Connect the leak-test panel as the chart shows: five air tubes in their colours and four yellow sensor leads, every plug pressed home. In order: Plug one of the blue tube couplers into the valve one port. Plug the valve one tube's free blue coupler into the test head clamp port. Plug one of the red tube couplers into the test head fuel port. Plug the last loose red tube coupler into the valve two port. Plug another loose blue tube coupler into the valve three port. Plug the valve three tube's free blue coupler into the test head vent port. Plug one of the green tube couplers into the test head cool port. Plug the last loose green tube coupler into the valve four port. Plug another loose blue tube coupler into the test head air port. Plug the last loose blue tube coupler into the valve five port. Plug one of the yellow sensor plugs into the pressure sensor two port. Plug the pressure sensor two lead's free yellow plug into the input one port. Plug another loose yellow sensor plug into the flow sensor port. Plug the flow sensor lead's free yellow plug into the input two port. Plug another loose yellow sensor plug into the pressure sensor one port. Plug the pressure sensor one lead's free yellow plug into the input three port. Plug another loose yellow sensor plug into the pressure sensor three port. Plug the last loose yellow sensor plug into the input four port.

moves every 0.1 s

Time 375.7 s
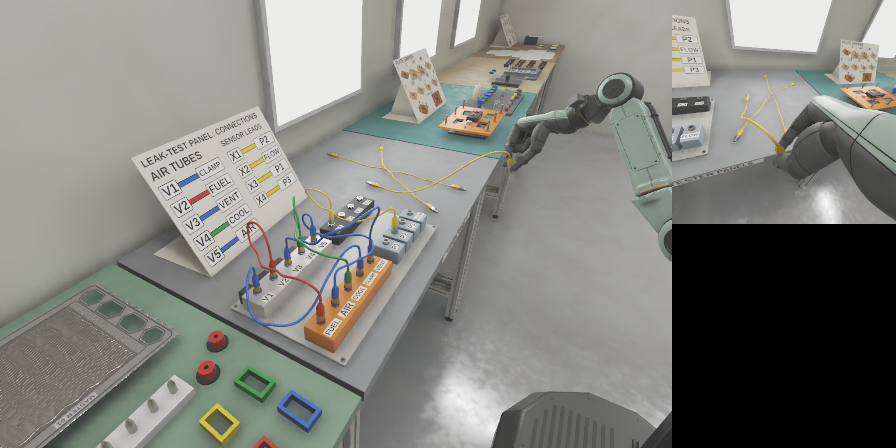C533 R615600475457589484460498592000t519542648i522567650m509554575r486552567e668603389

R509470497498485509500
R509467494500486511500
R509463492501486512500
R508460490501487513500
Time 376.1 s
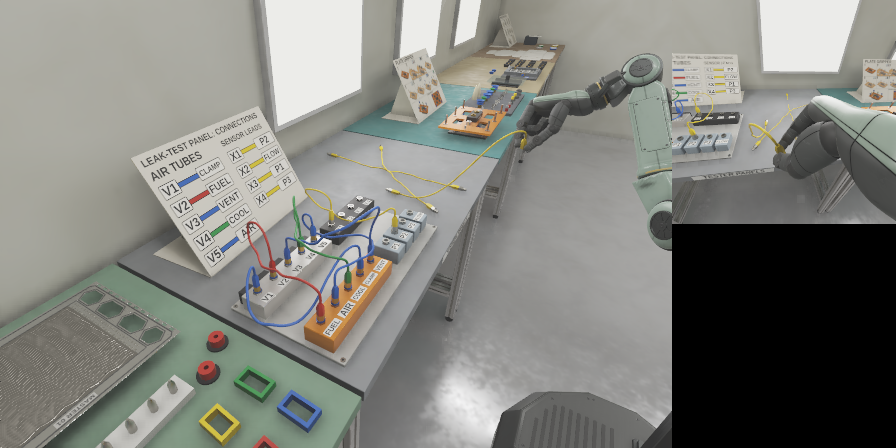C533 R619585472449582474442489581000t519542648i522567650m508554575r486552567e670601400

R508459490500488513500
R508459490498488513500
R509458490497488514500
R509460491496488513500
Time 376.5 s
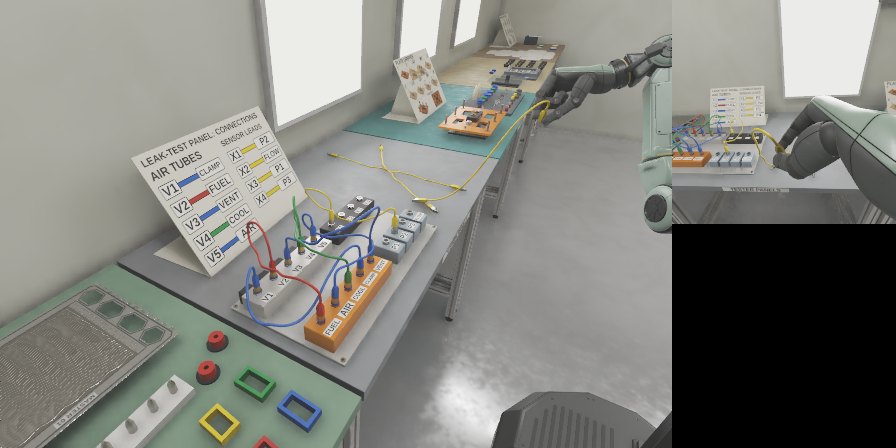C533 R622568467440572466433477571000t519542648i522567650m509554575r486552567e673599410

R505475495497492508500
hold
R498500499
hold
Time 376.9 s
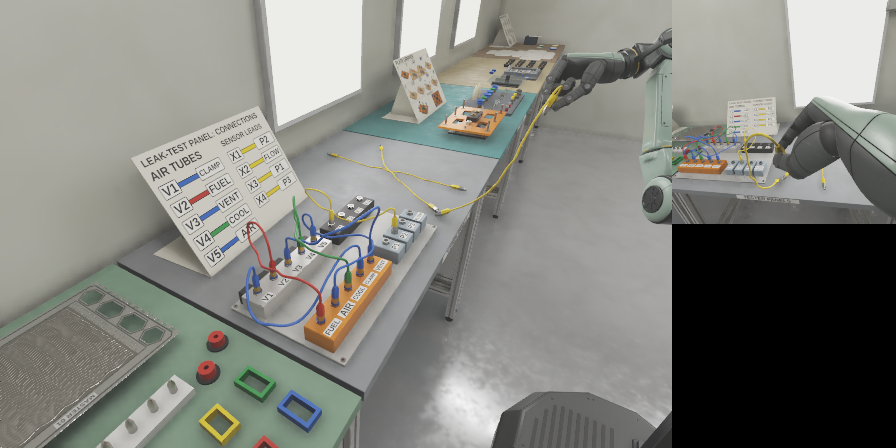C533 R624559465437566459429472565000t519542648i522567650m509554575r486552567e675597414

R500500500499500501500
hold
R501494499499499502500
R504476495497494506500
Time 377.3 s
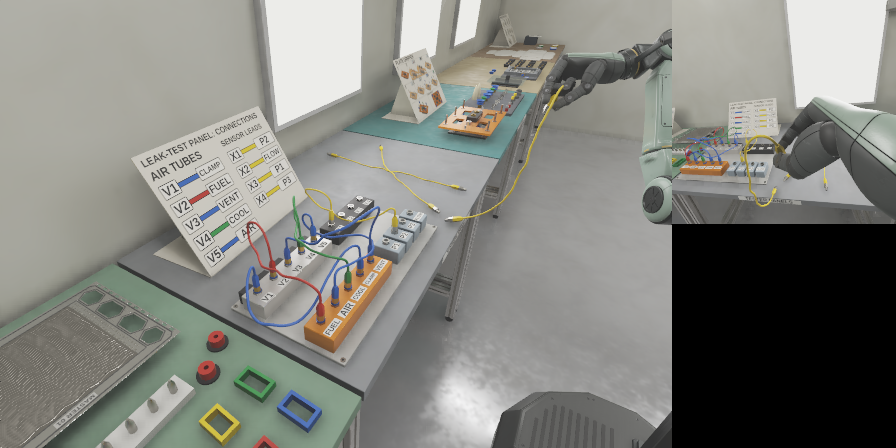C533 R624558465436564458429471564000t519542648i522567650m509554575r486552567e675597414

R508459491495490510500
R510453489493489512500
R507463487492490511500
R497496481494496507500
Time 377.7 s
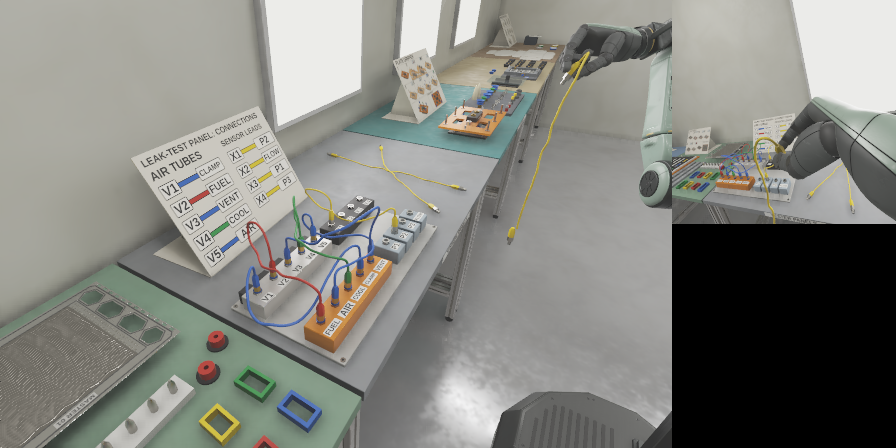C533 R627540459434549443425465556000t519542648i522567650m509554575r486552567e678593424

R488526475496502503500
R485541474497505500500
R485545476499506499500
R484546479500506498500t507526490
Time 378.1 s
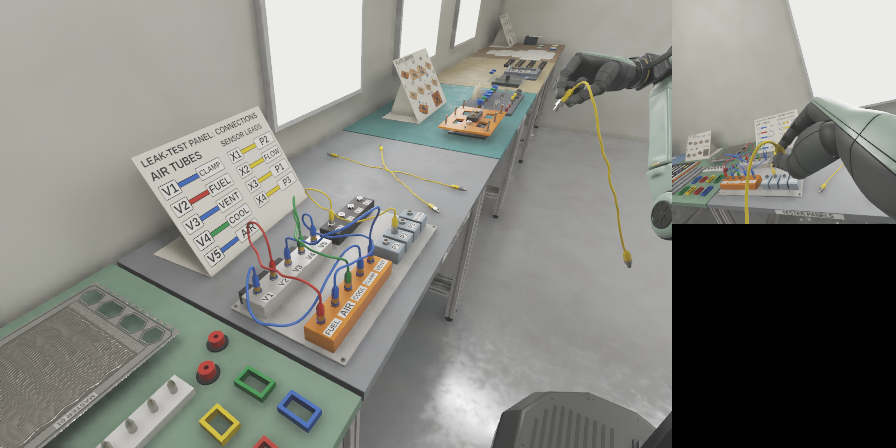C533 R621555449430546445430466562000t519542648i522567650m509554575r486552567e673601401

R481545482499505497500
R475543486499502496500
R469539490500499496500
R463536495499496495500
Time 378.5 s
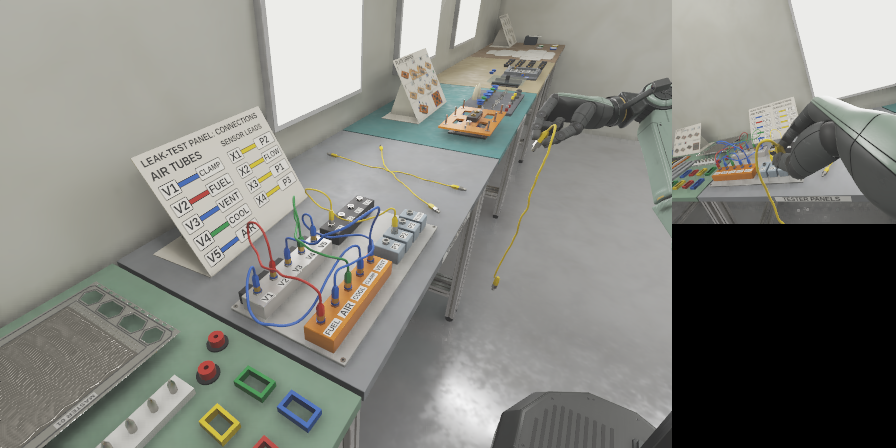C533 R611572443430548447430469565000t520541648i522567650m509554575r486552567e670603381

R459532499499494494500
R456529502499493493500
R454527506499493493500
R454524512499494493500
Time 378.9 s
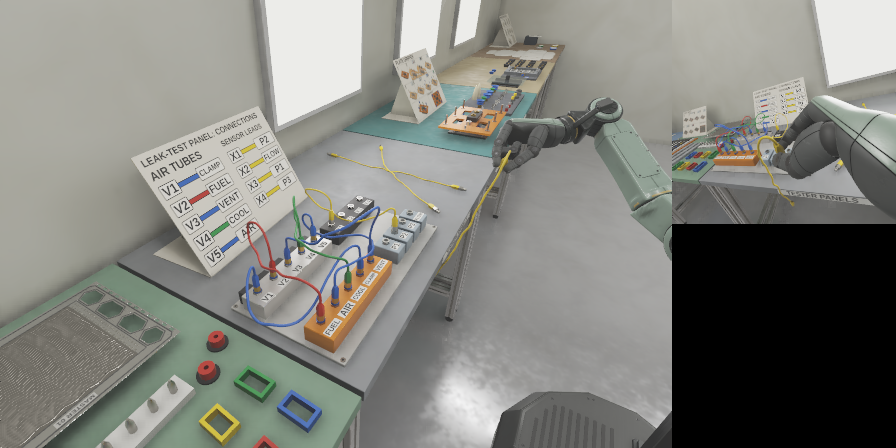C533 R591589443442553438420479557000t521541648i522567650m509554575r486552567e668603387

R455522519500495492500
R458520526500498492500
R460518531500500491500
R461516534501500491500
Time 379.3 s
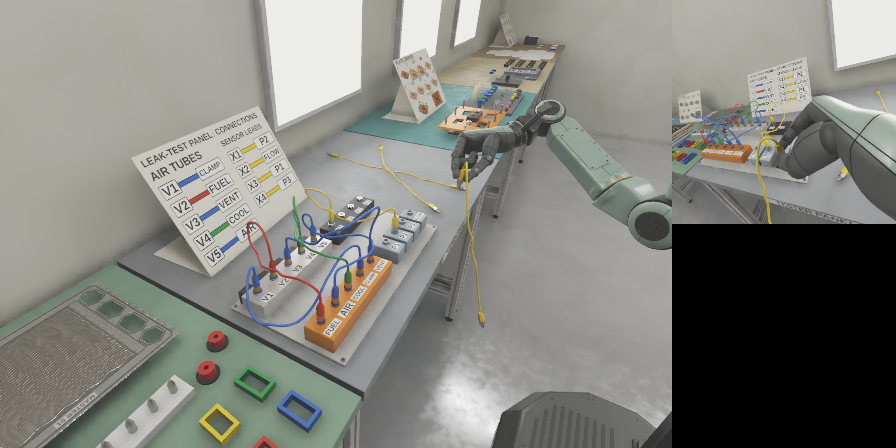C533 R573599453453558434415491552000t521541648i522567650m509554575r486552567e660600403

R462515534500500491500
R464514532500501491500
R469512529500501492500
R478507521500501495500
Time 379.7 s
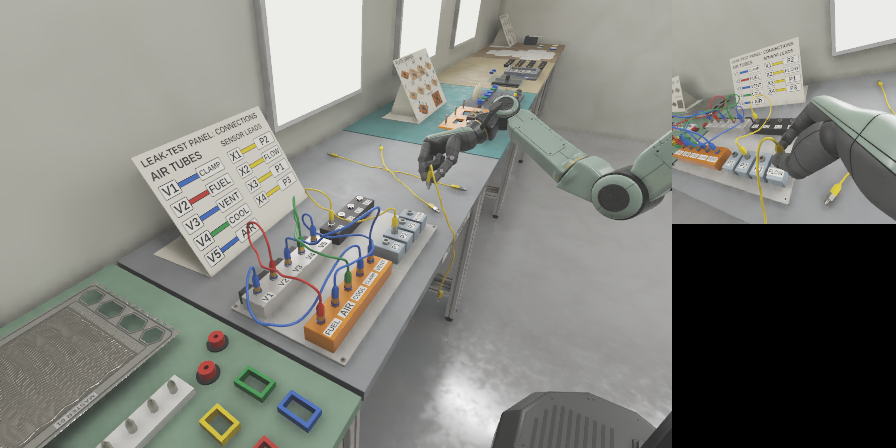C533 R558606467462563432414503551000t521541648i522567650m509554575r486552567e648593420

R487503513500502497500
R494500506
hold
hold
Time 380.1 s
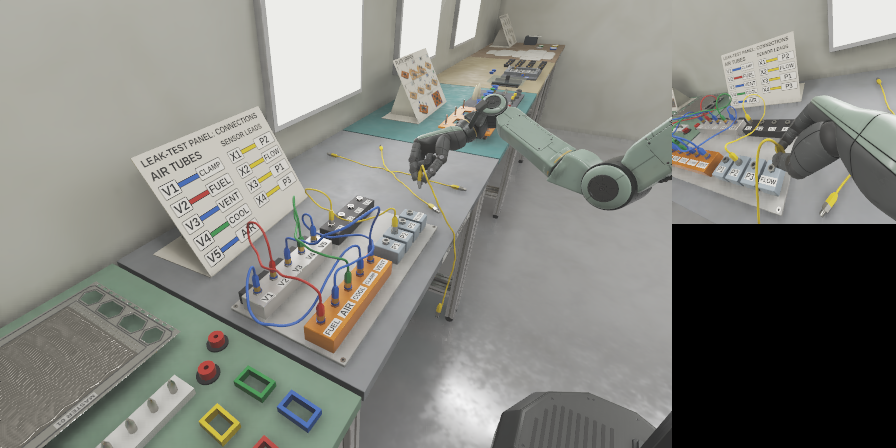C533 R554607470463564432415505552000t521541648i522567650m509554575r486552567e645591423

R500499501501500500500
hold
Rt504526490i504476490
R500500500
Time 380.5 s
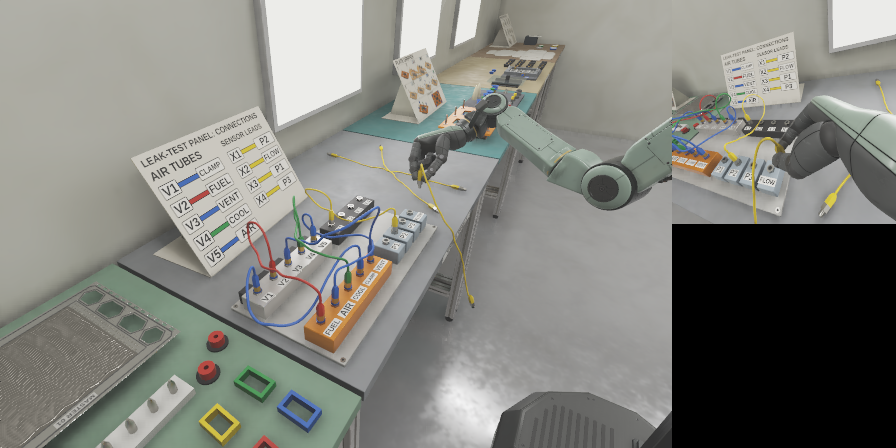C533 R554607470463564433415505552000t521542648i523567650m508554575r486552567e645591423

hold
Ri499475488
hold
Rt509524491
